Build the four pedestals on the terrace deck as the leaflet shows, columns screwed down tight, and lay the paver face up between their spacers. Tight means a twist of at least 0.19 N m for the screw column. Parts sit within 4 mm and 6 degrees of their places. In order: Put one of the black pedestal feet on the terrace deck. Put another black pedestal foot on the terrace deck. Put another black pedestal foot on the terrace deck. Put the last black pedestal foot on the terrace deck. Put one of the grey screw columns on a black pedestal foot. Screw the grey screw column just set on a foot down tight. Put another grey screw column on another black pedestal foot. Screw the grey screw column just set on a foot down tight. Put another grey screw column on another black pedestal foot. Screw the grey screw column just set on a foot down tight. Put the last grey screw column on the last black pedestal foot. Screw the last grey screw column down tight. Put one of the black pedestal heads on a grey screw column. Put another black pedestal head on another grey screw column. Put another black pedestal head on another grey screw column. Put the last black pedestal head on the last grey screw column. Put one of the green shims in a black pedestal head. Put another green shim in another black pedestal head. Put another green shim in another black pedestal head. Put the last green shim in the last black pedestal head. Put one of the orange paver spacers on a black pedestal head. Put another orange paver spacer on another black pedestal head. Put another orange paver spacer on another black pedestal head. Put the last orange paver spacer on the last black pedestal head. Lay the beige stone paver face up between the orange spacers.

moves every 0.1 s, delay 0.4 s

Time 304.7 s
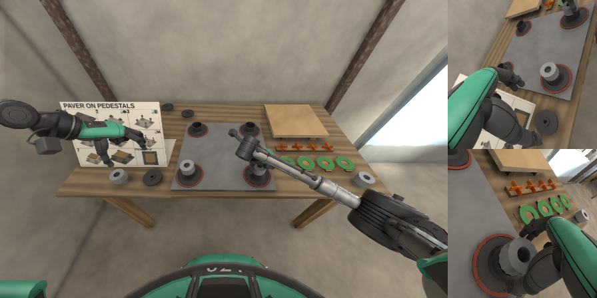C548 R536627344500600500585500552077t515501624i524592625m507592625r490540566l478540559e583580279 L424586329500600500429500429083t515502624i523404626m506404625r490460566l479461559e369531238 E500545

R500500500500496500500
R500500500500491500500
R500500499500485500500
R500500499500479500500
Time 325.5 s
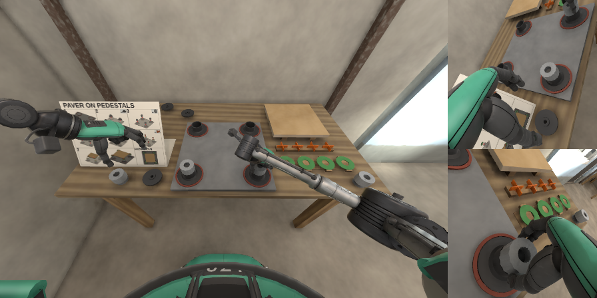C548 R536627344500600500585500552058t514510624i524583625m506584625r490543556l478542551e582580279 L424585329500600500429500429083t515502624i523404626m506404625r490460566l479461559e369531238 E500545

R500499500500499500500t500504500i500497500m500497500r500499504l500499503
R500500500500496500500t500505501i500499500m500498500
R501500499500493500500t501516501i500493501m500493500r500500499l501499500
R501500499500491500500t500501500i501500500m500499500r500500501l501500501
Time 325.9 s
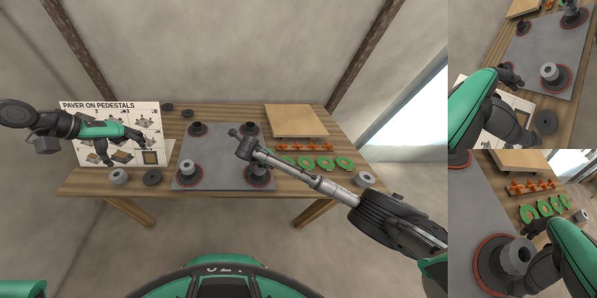C548 R536627344500600500585500552085t515497624i523597625m506597625r490541562l478540556e582580279 L424585329500600500429500429083t515502624i523404626m506404625r490460566l479461559e369531238 E500545

R500499500500489500500t500510500i500495500m500495500r500500499l501500499
R500500500500488500500t500494499i500501499m500501500r500500501l500500501
R500500500500488500500
R500500500500488500500
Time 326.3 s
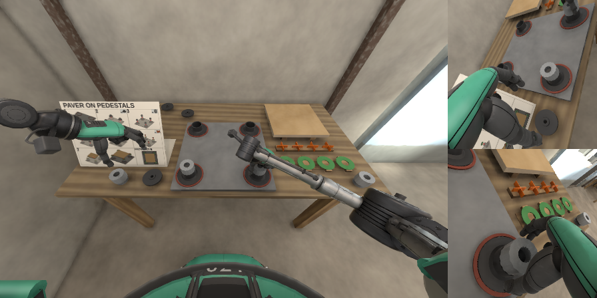C548 R536627344500600500583500556076t515503625i523594626m506594625r490540565l478539559e584579279 L424585328500600500429500429083t515502624i523404626m506404625r490460566l479461559e369531238 E500545

R500500500500487501500
R500500500500486501500
R500500499500486500500e514491496
R500499499500486500500
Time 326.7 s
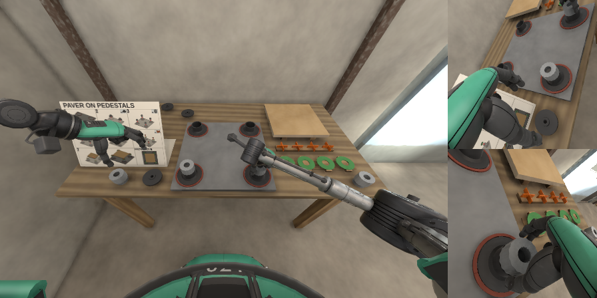C548 R536627344501600500572500570073t515504624i524592625m506592625r490540566l479539559e588578277 L424585329500600500429500429083t515502624i523404626m506404625r490460566l479461559e369531238 E500545

R500499500500486500500
R501500500500487500500
R501499500500488500500
R501499500500488501500
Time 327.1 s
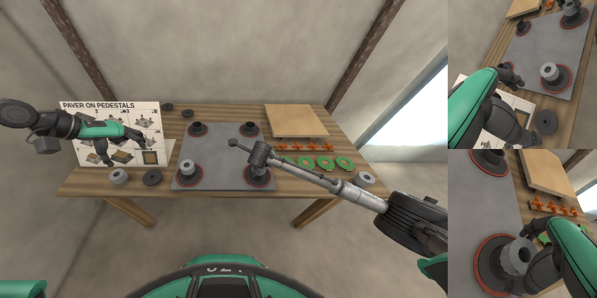C548 R536627344500600500557500582076t515502624i524593625m506593625r490540566l479539559e593576275 L424585329500600500429501429083t515502624i523404626m506404625r490460566l479461559e369531238 E500545

R501500500500489501500
R500500499500490500500
R500500499500492500500
R500499500500495500500
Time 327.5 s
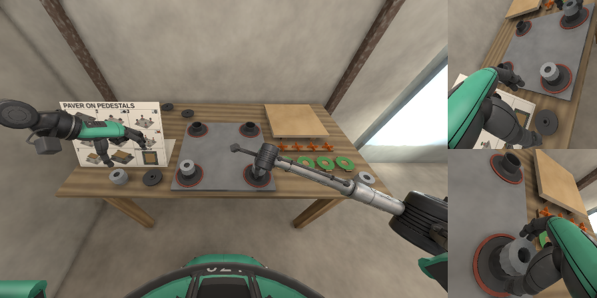C548 R536627344501600500539500592076t515502624i524593625m506593625r490540566l479539560e598573274 L424586329500600500429500429083t515502624i523404626m506404625r490460566l479461559e369531238 E500545

hold
hold
hold
Rt500506500i500494500m500495500
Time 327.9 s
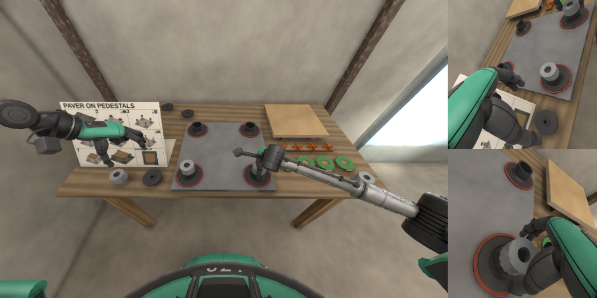C548 R536627344500600500525500597076t515502624i524593625m506593625r490540566l479539560e601571272 L424586329500600500429500429083t515502624i523404626m506404625r490460566l479461559e369531238 E500545

hold
Rt500506500i500494500m501495500
Rt500505500i500494500m501495500
Rt500505500i500494500m500495500
Rt500505500i500494500m500495500
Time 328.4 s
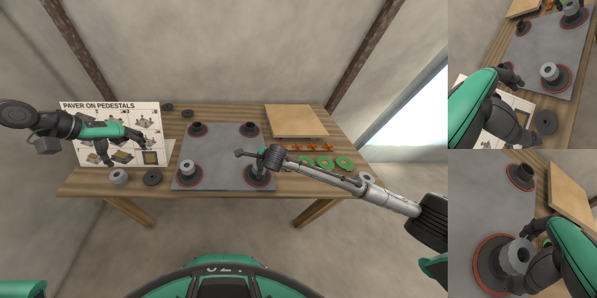C548 R536627344500600500524500597071t515504624i523589625m506590625r490540566l479539560e602570272 L424586329500600500429500429083t515502624i523404626m506404625r490460566l479461559e369531238 E500545

Rt500504500i500495500m500495500
Rt500504500i500500501m500495500
Rt500499500m500499500
Rt500512499i500494499m500495499r500500499l500500499
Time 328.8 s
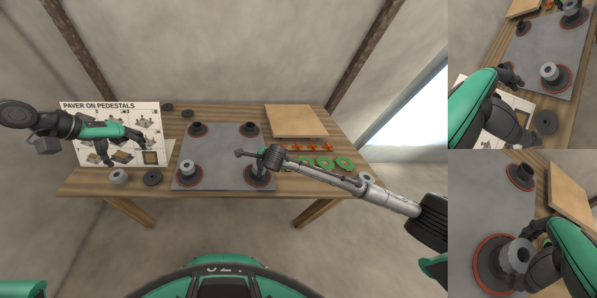C548 R536627344500600500524500597057t515511624i523582625m506584625r490540566l479539560e601570272 L424586329500600500429500429083t515502624i523404626m506404625r490460566l479461559e369531238 E500545

Rt501525496i499487498m500489497r500500497l501500497
Rt502533492i499483497m499484496
Rr500500497l501501497
Rt502533492i498482497m499482496r500500497l501500497
Rr500500497l500500498
Rr500500497l500500498
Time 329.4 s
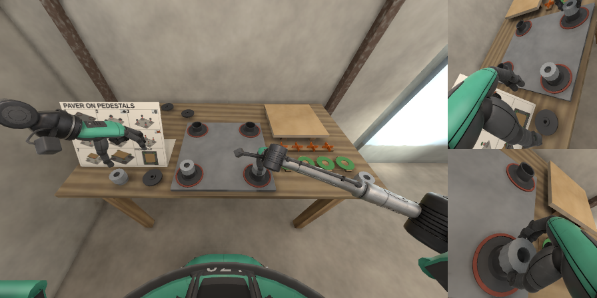C548 R536627344500600500524500597051t515514624i524580625m507581625r490540565l479539558e601570272 L424586329500600500429500429083t515502624i523404626m506404625r490460566l479461559e369531238 E500545

hold
R500501500r500501497l500501498
R500503500
R500505500
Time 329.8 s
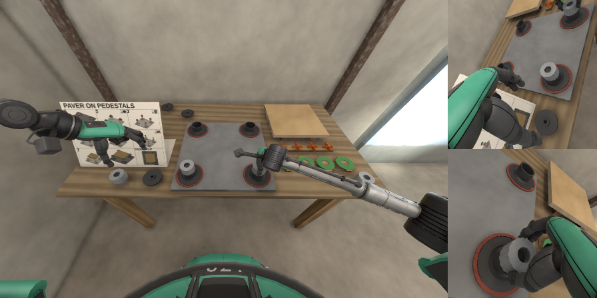C548 R536627344500600500524500597050t515515624i524580625m506580625r490540561l479539555e601570272 L424586329500600500429500429083t515502624i523404626m506404625r490460566l479461559e369531238 E500545

R500507500t503533491r500501499l500501499
R500509500
R501510500
R501511499m501484496r499501499l500501499
hold
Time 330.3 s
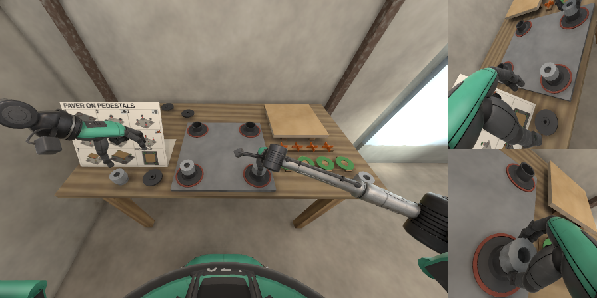C548 R536627344500600500524500597050t515515624i523579625m505580625r490541558l479540552e601571272 L424586329500600500429501429083t515502624i523404626m506404625r490460566l479461559e369531238 E500545

hold
R500510499499502500500
R500510499499504500500
R500510499500506500500
R500510499500508500500
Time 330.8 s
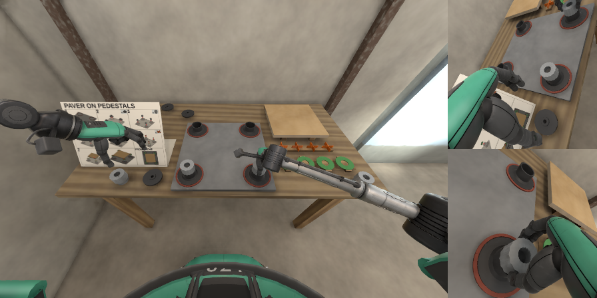C548 R536627345500600501524499597050t515514624i523579625m506579625r490542556l478542551e601571272 L424586329500600500429501429083t515502624i523404626m506404625r490460566l479461559e369531238 E500545

R500510499499511500500e492506504
R501510499499513500500
R501510499499514500500
R502510499499514499500
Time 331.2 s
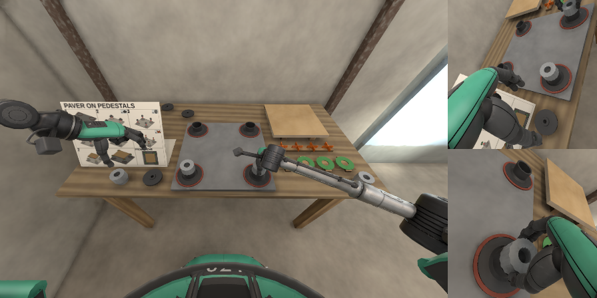C548 R536627345500600501529499596050t513514624i524578625m507580625r490542556l478542551e600572273 L424586329500600500429501429083t515502624i523404626m506404625r490460566l479461559e369531238 E500545

R502510498499514499500
R502510498499514500500
R501510498498514500500
R502510497498515500500t510533492r500501499
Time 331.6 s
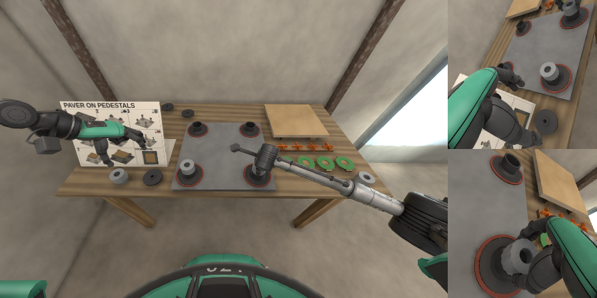C548 R536627345499600501544499590049t507515623i525578625m508581625r490542556l478542551e597574274 L424585329500600500429501429083t515502624i523404626m506404625r490460566l479461559e369531238 E500545

R502510497499515500500
R502510497499515500500
R503510497498515500500
R503510497498515500500e488504504
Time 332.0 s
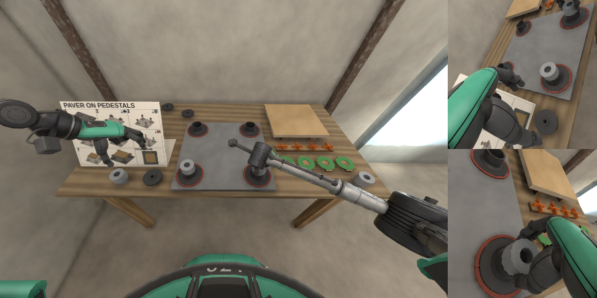C548 R536627345500600501560499580049t505516623i525577625m508581625r490542556l478542551e592577276 L424585329500600500429501429083t515502624i523404626m506404625r490460566l479461559e369531238 E500545

R502510497498513500500
R502510496498512500500
R502510496498510500500
R502510496498507500500
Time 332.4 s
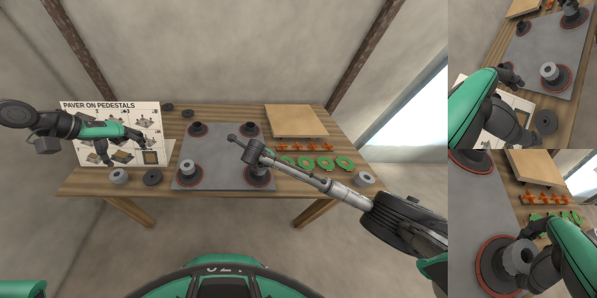C548 R536627345500600502574499567048t504516623i525577625m508582625r490543556l478542551e587579277 L424585329500600500429501429083t515502624i523404626m506404625r490460566l479461559e370531238 E500545

R503509496498505500500
hold
hold
R502507496t508516499i498493499m498490499
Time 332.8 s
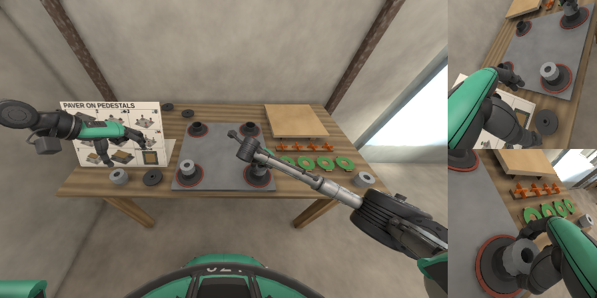C548 R536627345500600501583499556047t501517622i526577625m509582625r490543556l478542551e583580279 L424586329500600500429501429083t515502624i523404626m506404625r490460566l479461559e369531238 E500545

R502505495t500501500i500500501m500499500
R503503496t500499500i500501500m500501500
R502502496499502500500t500498500i499501500m500501500
R501500498t500498500i499501500m500502500
Rt500498500i499501500m500503500
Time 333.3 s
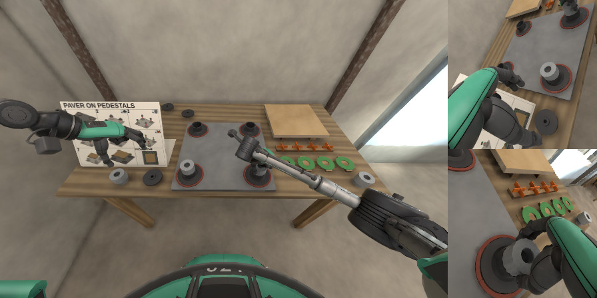C548 R536627345500600501584499554047t501517622i527577625m509582625r490543556l478542551e583580279 L424586329500600500429501429083t515502624i523404626m506404625r490460566l479461559e370531238 E500545

Rt505491501i498507500m499508500r500499504l500498503
Rt509486502i499514500m499513500l500499503
Rt511485502i497516500m498514500r500498507l501498506
Rt508491501i498509500m499508500r500499504l500500504
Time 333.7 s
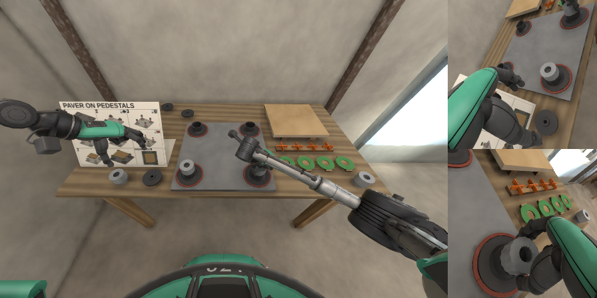C548 R536628344500600500585500553053t501514622i527580625m509584625r490543556l478542551e583580279 L424585329500600500429500429083t515502624i523404626m506404625r490460566l479461559e369531238 E500545

Rt505496500m499501500r500500502l500500503
Rt503499500m499497500r500500502l500500502
R500499500
R500497499r500500502
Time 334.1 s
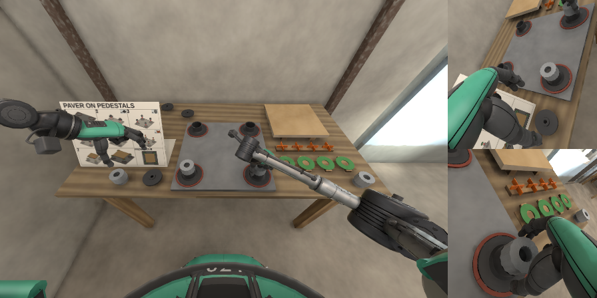C548 R536628344500600500585500552079t509501624i525594626m507597625r490541560l478540554e582580279 L424585329500600500429501429083t515502624i523404626m506404625r490460566l479461559e369531238 E500545

R500493499r500500502l501500501
R500488500
R500482500l500499501
R501477499l500499501
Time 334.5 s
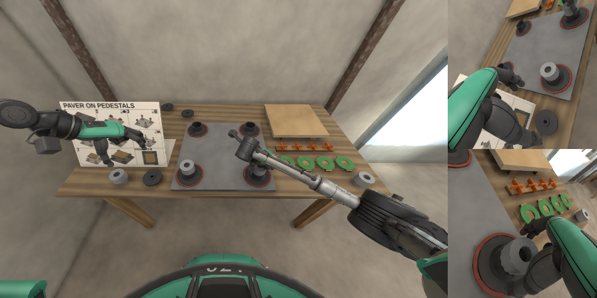C548 R536628344500600500585500552085t514497624i524597625m506597625r490541564l478540558e582580279 L424585329500600500429500429083t515502624i523404626m506404625r490460566l479461559e369531238 E500545

R505474499500499500500
R515477499500497500500
R527484499500494500500e528487492
R537492498500492500500
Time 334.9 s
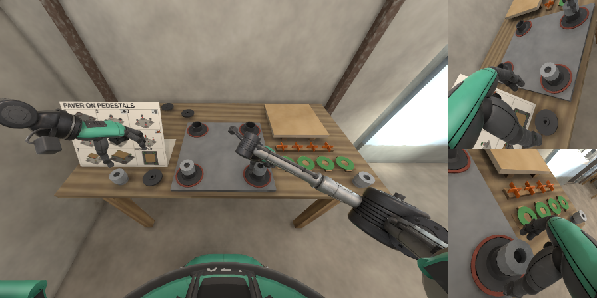C548 R536623344500600500585500552085t514497624i524597625m506597625r490541566l479540559e583579280 L424585329500600500429500429083t515502624i523404626m506404625r490460566l479461559e369531238 E500545

R543498498500490500500
R545501497500490500500
R546501497500490500500
R547500497500490500500
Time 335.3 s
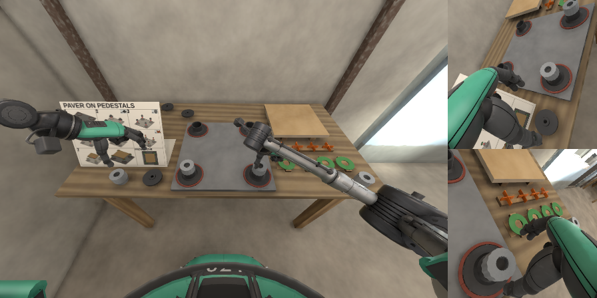C548 R542614343500600500583500556085t514497624i524597625m506597625r490541566l479539560e590576278 L424586329501600500429501429083t515502624i523404626m506404625r490460566l479461559e369531238 E500545

R547500496500490500500e535469470
R546501495500490500500
R546502495500490500500
R546501497500490500500
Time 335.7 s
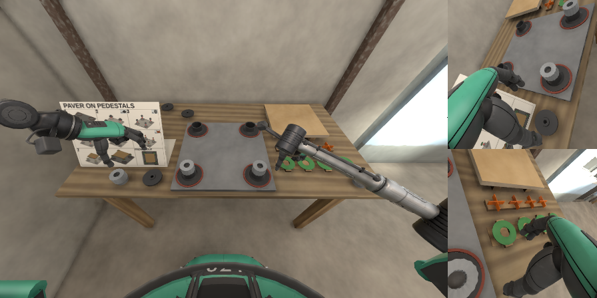C548 R561613342500600500574500568085t514497624i524597625m506597625r490541566l479539560e606568267 L424586329500600500429501429083t515502624i523404626m506404625r490460566l479461559e369531238 E500545

R546500499500490500500
R545500499500490500500
R545501498500490500500
R545500497500490500500
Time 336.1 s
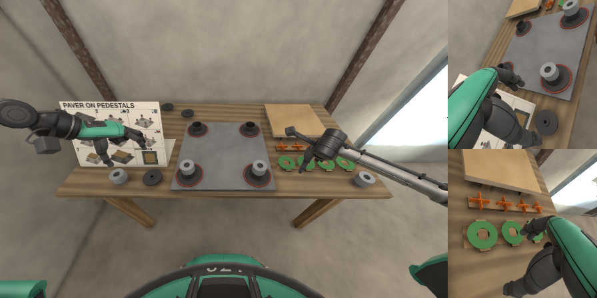C548 R581614340500600500563500578085t514497624i524597625m506597625r490541566l479539560e619555254 L424585328500600500429500429083t515502624i523404626m506404625r490460566l479461559e369531238 E500545

R545499497500490501500
R546499497501490501500
R547500497501490500500
R547501497500490500500
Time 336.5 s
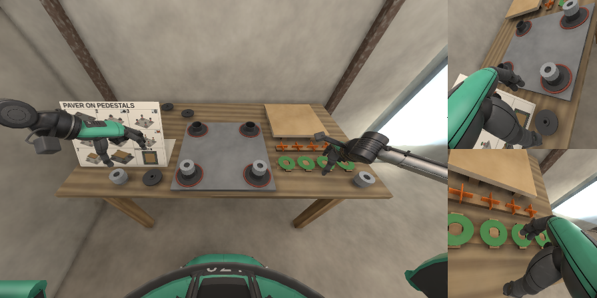C548 R600614339500600500550500587085t514497624i524597625m506597625r490541566l479539560e625541244 L424585329500600500429501429083t515502624i523404626m506404625r490460566l479461559e369531238 E500545

R546501497500490500500
R545501498500491500500
R543503498500491500500
R535510497501493500500
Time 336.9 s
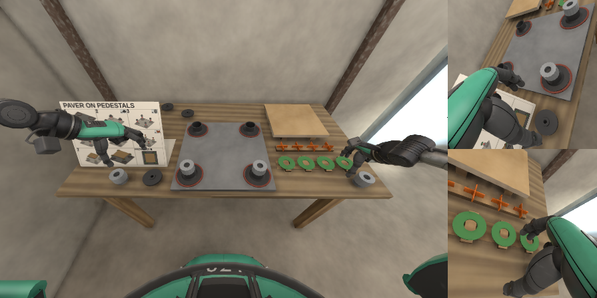C548 R620614338500600500536500593085t514497624i524597625m506597625r490541566l479539560e626530239 L424585329500600500429501429083t515502624i523404626m506404625r490460566l479461559e369531238 E500545

R527516497501496499500
R518518497500498499500
R512516497
R508512498
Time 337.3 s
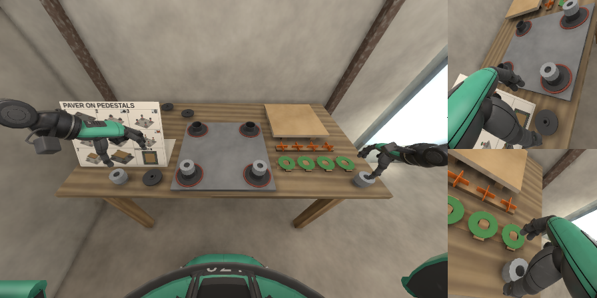C548 R639615337499600499523501597085t514497624i524597625m506597625r490541566l479539560e626528238 L424585329500600500429501429083t515502624i523404626m506404625r490460566l479461559e369531238 E500545

R505507499
R502503499
hold
hold
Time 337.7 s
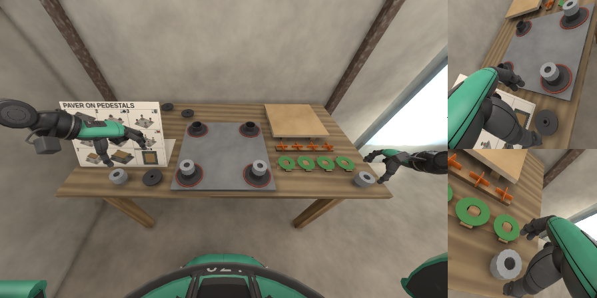C548 R648622335500600500519500598085t514497624i524597625m506597625r490541566l479539560e626533240 L424585329500600500429500429083t515502624i523404626m506404625r490460566l479461559e369531238 E500545

hold
R500502499
R500504499
R499508500
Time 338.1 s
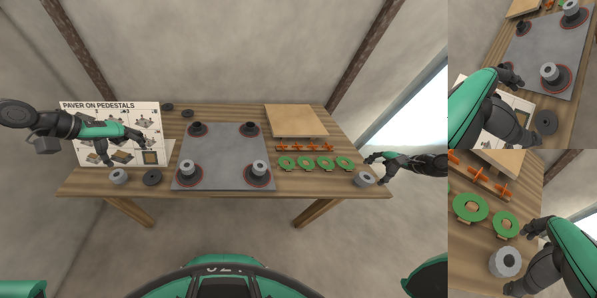C548 R649624335500600500519500598085t514497624i524597625m506597625r490541566l479539560e626535240 L424585329500600500429500429083t515502624i523404626m506404625r490460566l479461559e369531238 E500545

R500512500
R500517500
R500518501
R499517501
R500514500
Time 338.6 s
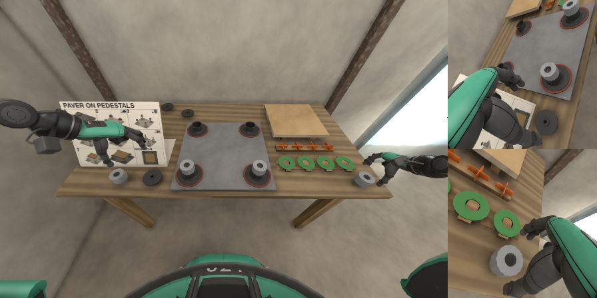C548 R649626335500600500519500598085t514497624i524597625m506597625r490541566l479539560e626536241 L424585329500600500429500429083t515502624i523404626m506404625r490460566l479461559e369531238 E500545

R500510499
R500505500
R500503500
R500501500
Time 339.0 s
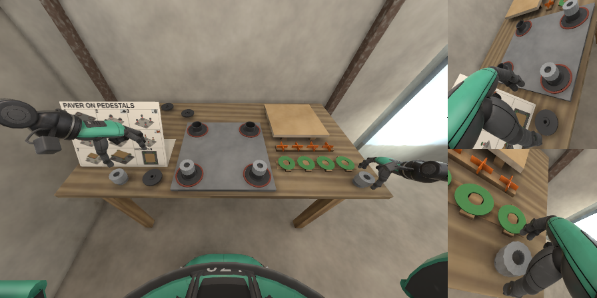C548 R649633335500600500519500598085t514497624i524597625m506597625r490541566l479539560e625541242 L424585329500600500429500429083t515502624i523404626m506404625r490460566l479461559e369531238 E500545

hold
R500499500
hold
hold
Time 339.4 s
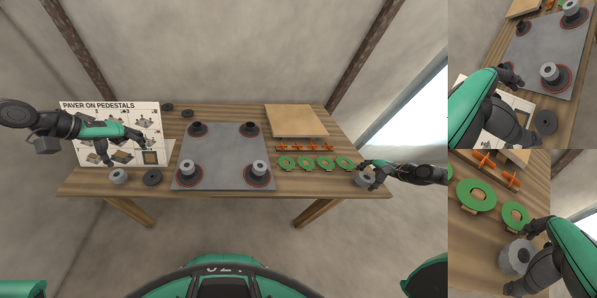C548 R649636335500600500519500598085t514497624i524597625m506597625r490541566l479539560e625543243 L424585329500600500429500429083t515502624i523404626m506404625r490460566l479461559e369531238 E500545

hold
R500499501
hold
R500499500
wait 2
Rt501506500i500495500m500495500
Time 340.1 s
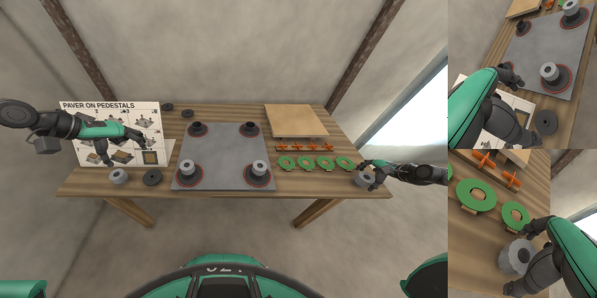C548 R649636335500600500519500598085t514497624i524597625m506597625r490541566l479539560e625543243 L424585329500600500429500429083t515502624i523404626m506404625r490460566l479461559e369531238 E500545

hold
Rt500506500i500495500m500495500
Rt500506500i500495500m500495500
Rt500506500i500495500m500495500
Rt500506500i500495500m500495500
Rt500505500i500495500m500495500
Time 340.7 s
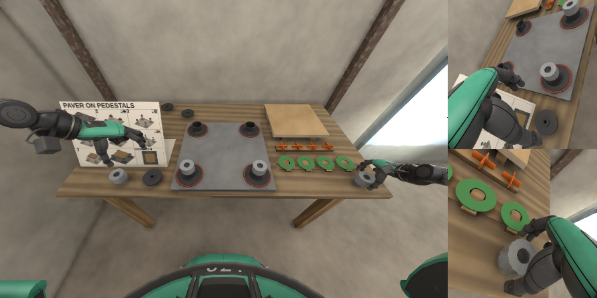C548 R649636335500600500519500598076t515502624i524593625m506593625r490541566l479539560e625543243 L424585329500600500429500429083t515502624i523404626m506404625r490460566l479461559e369531238 E500545

Rt500505500i500495500m500495500
Rt500505500i500495500m500495500
Rt500504500i500495500m500495500
Rt500499500i500495500m501495500
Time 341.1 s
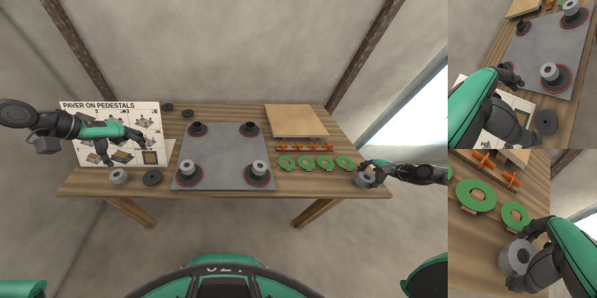C548 R649636335500600500519500598064t515508624i524587625m506587625r490541566l479539560e625543243 L424585329500600500429500429083t515502624i523404626m506404625r490460566l479461559e369531238 E500545

Rt500500501i500499500m501500500
Rt501513499i499495500m500495499r500500499l500500499
Rt502528495i499490498m499490497r500500497l501500497
Rt503535491i499485497m499485496
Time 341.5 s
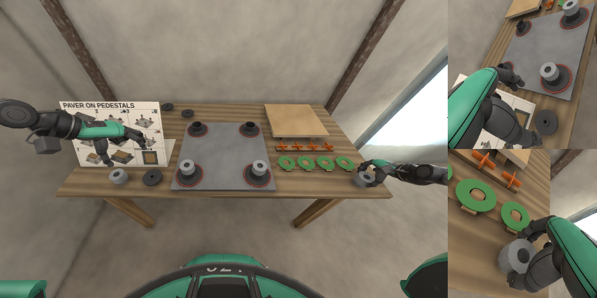C548 R649636335500600500519500598054t515513624i524581625m506582625r490541566l479539560e625543243 L424585329500600500429500429083t515502624i523404626m506404625r490460566l479461559e369531238 E500545

Ri499484497m500484496r500500497l501501497
Rt502533491i498482497m500482495r500500497l501500497
Rl500500498
Rr500500497l500500498
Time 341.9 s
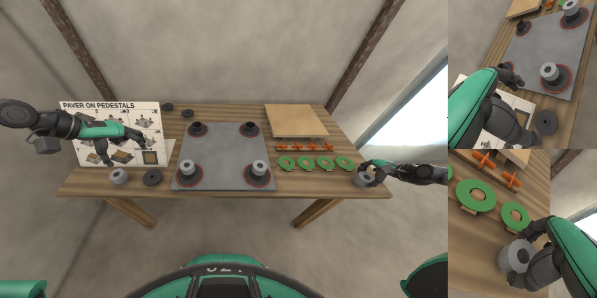C548 R649636335500600500519500598051t515514625i524580626m506581625r490541565l479539559e625543243 L424585329500600500429500429083t515502624i523404626m506404625r490460566l479461559e369531238 E500545

hold
Rr500501497l500501498
R500498500
R500496500
R500492500500499500500r500501498l500501499
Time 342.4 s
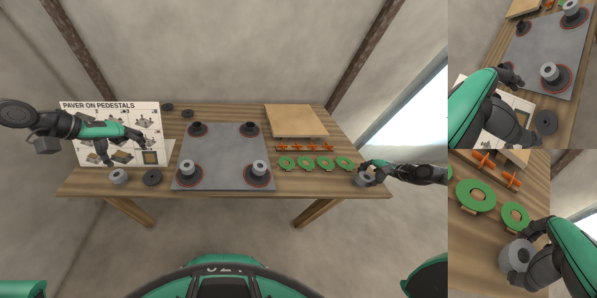C548 R649636335500600500519500598050t516515624i524579625m506580625r490540560l479539554e625543243 L424585329500600500429500429083t515502624i523404626m506404625r490460566l479461559e369531238 E500545

R499488499
R499484499500498500500
R500480499500497500500r499501499l500501499
R499476500500497501500
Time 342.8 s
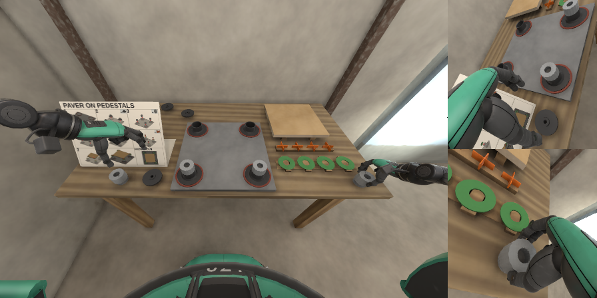C548 R649635335500600500519500598050t515515624i524579625m506580625r490541558l479540552e625543243 L424585329500600500429500429083t515502624i523404626m506404625r490460566l479461559e369531238 E500545

R498473500500496500500
R493472501500494500500
R486473501500492500500
R477477504500491501500
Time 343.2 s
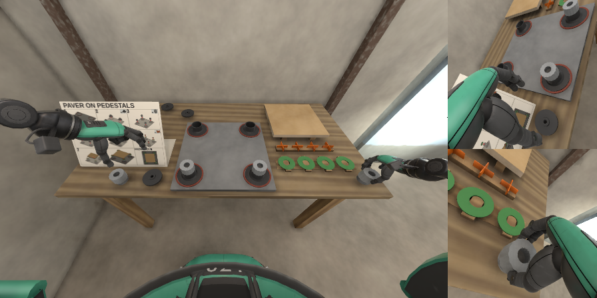C548 R649628335500600500516500599050t515515624i524579625m506580625r490542556l478542551e626538241 L424585329500600500429500429083t515502624i523404626m506404625r490460566l479461559e369531238 E500545

R468484507500489501500
R462489509500487500500
R458490509499487500500
R457490509500487500500
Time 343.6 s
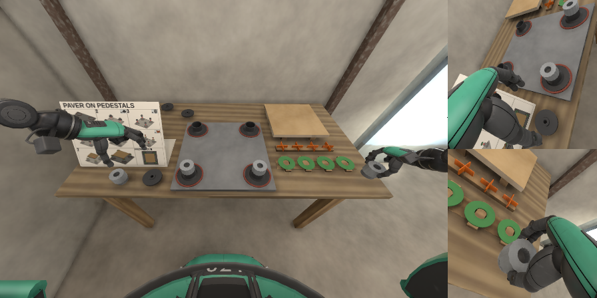C548 R645617335501600500506500600050t515515624i524579625m506580625r489543556l478542551e626531239 L424585329500600500429500429083t515502624i523404626m506404625r490460566l479461559e369531238 E500545

R458489510500487501500
R459490509500487501500
R459490509500487500500
R461491508500488500500
